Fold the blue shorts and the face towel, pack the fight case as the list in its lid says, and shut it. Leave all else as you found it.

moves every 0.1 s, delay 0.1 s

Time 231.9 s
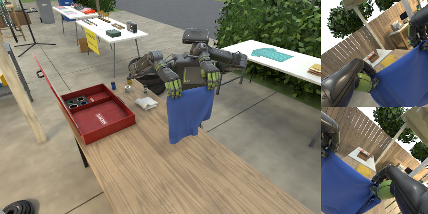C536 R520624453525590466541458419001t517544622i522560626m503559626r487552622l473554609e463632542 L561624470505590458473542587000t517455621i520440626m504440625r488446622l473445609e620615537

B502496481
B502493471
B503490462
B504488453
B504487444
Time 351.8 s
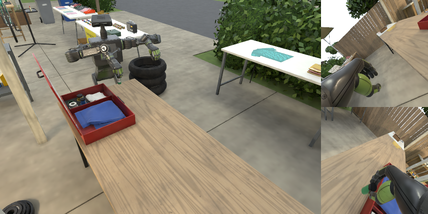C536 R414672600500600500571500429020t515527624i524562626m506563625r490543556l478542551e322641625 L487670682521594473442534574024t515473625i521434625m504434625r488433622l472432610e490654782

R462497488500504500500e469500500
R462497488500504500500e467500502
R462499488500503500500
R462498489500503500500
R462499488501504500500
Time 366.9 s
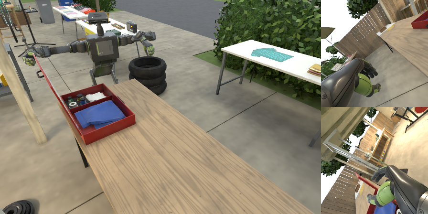C536 R288625571589492456457515411043t515518624i524575626m506576625r490540566l478539559e240654683 L473670707521594473442534574024t515473625i521434625m504434625r488433622l472432610e477654807

R503499498t500504500m500497500
R505499496t500505499i499496499m500497499
R506499493t499500500i500500499m500499500
R507499491t500499500i500501500
R508499490
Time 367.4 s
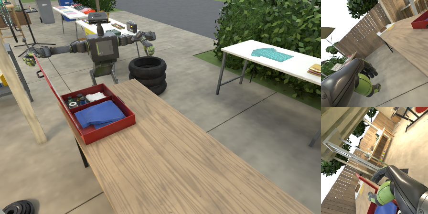C536 R290625568589492456457515411035t515522624i524572625m506572625r490540566l478539559e242654680 L473670707521594473442534574024t515473625i521434625m504434625r488433622l472432610e477654807

R509499490
R509498490t500504500i500495500m500495500e509497491
R508498490e508495492
R509498490i500494500m500495500
R508499491t500503500i500497500
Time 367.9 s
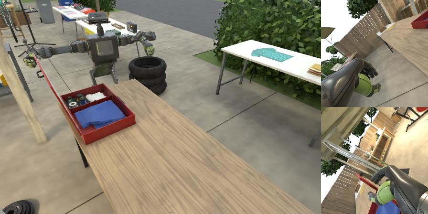C536 R295625562589492456457515411028t515525624i524568625m506568625r490540566l478539559e247653675 L473670707521594473442534574024t515473625i521434625m504434625r488433622l472432610e477654807

R506499492m500498500
R504499495m500499500
R503499497t500504499i500497499m500497499
Rt500501500i500500499m500501500
Ri500501500m500501500
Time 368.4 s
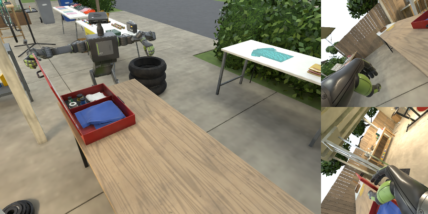C536 R297625559589492456457515411022t515528624i524565625m506565625r490540566l478539559e249653672 L473670707521594473442534574024t515473625i521434625m504434625r488433622l472432610e477654807

Rt500502501i500497501m500496501
Ri500497500m500495500
Rt500504500i500495500
Ri500498499
Rt500507498i499496499m500497498r500500499l500500499
Rt500502500i500499500m500499500r499500500l501500500
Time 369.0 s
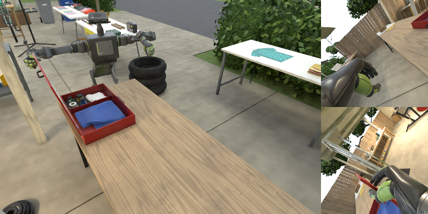C536 R297625559589492456457515411013t515532624i524561625m506561625r490540566l478539559e249653672 L473670707521594473442534574024t515473625i521434625m504434625r488433622l472432610e477654807

Rt500507498i499497500m500496499r500500498l501501499
Rt501512496i499495498m500494498r500500497l501500497
Rt501513495
Rt501511497r500500497l500500497
Rt501510497i500497499r500500497l500500498
Rt501511497m499494498l501501498
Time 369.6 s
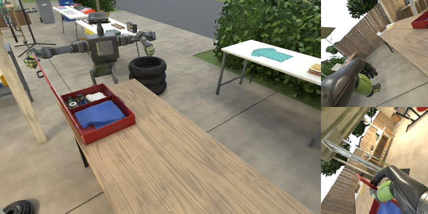C536 R297625559589492455457515411008t515535623i523558624m507559624r490540562l479539556e249653672 L473670707521594473442534574024t515473625i521434625m504434625r488433622l472432610e477654807

Rt501510497i500497500r500500497l501501498
R502498502499499501500t500509497i500498500m499495498l500501498
R505497504498499501500t500507498m500496498r500501497l500500498
R510496507497499503500t500505499i500499500m500497499l500500498
R515495511496499505500t500502499i500501500m500498499l500501499
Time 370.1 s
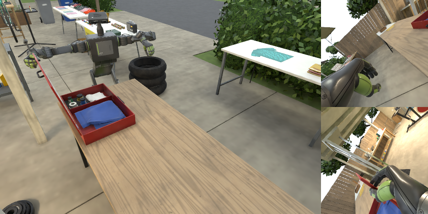C536 R298625560589493456457513411008t515535623i523558624m506559625r491540558l479540553e249653673 L473670707521594473442534574024t515473625i521434625m504434625r488433622l472432610e477654807

R520494515495499507500t500501500r499502500
R524495518494500508500i500501500m500499500r499501501l500500501
R526496519493500509500t500501500r499501502l500500502
R526497520493500509500t500503499i500499500m500498499r500500502
R526499519493499509500m500497499
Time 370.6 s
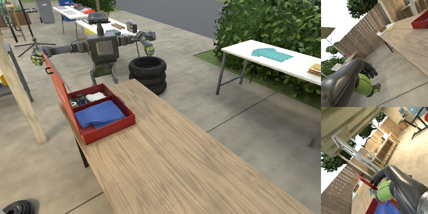C536 R309623568590501456456497410010t515535624i523560625m506560625r490542559l478541553e246652675 L473670707521594473442534574024t515473625i521434625m504434625r488433622l472432610e477654807

R526500519493499510500t500501500
R525502519493500510500r500500501l501499501
R525503519493500509500
R524504519493500509500m500499500
R524505518493500509500t501501500i500500501r500499501l500500501
